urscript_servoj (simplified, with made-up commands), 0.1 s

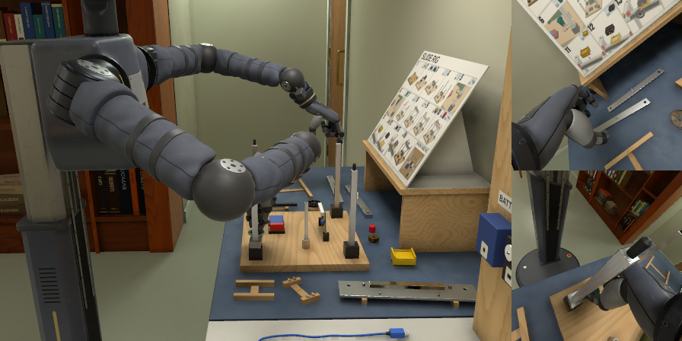R joints 63 36 -79 102 105 -79 -62, 371 -74 903, -14 -10 -99, -58 81 0, 5, tips 15 32 124, 15 62 125, 6 43 73, -10 40 65, -22 39 58. L joints 89 65 -100 99 63 -50 43, 595 346 973, 0 0 -100, -100 3 0, 35, tips 15 -12 124, 15 -81 125, 7 -44 74, -10 -40 66, -21 -39 60. Torso joints 729. Base. Camera 362 -1112 1362, 1 95 -30, 100 -2 -2
right: servoj([1.0984, 0.6253, -1.3858, 1.7812, 1.8274, -1.3858, -1.0786])
right: rq_move(242)
right: set_thumb([0.015, 0.032, 0.124])
right: set_index([0.015, 0.062, 0.125])
right: set_middle([0.006, 0.043, 0.073])
right: set_ring([-0.010, 0.040, 0.065])
right: set_little([-0.022, 0.039, 0.058])
left: servoj([1.5568, 1.1401, -1.7411, 1.7256, 1.1040, -0.8683, 0.7574])
left: rq_move(162)
left: set_thumb([0.015, -0.012, 0.124])
left: set_index([0.015, -0.081, 0.125])
left: set_middle([0.007, -0.044, 0.074])
left: set_ring([-0.010, -0.040, 0.066])
left: set_little([-0.021, -0.039, 0.060])
set_torso([0.729])
set_base([0.000, 0.000, 0.0000])

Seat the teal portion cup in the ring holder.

right: servoj([1.1147, 0.5964, -1.4119, 1.7568, 1.8429, -1.4078, -1.0902])
right: rq_move(235)
right: set_thumb([0.015, 0.030, 0.124])
right: set_index([0.015, 0.064, 0.125])
right: set_middle([0.006, 0.044, 0.073])
right: set_ring([-0.010, 0.040, 0.066])
right: set_little([-0.021, 0.039, 0.059])
left: servoj([1.5512, 1.1390, -1.7433, 1.7228, 1.0996, -0.8615, 0.7598])
left: rq_move(163)
set_torso([0.732])
set_base([0.000, 0.000, 0.0002])
